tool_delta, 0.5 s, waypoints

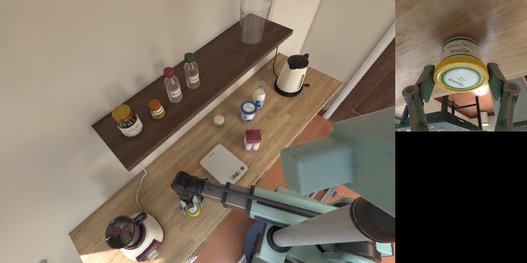R -124 1015 178, 10 95 -29, 95 0 32, 71. Base. Camera 1060, -9 85 52, 100 10 0

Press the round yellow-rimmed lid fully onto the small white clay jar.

R501500503500500500525 B500500500
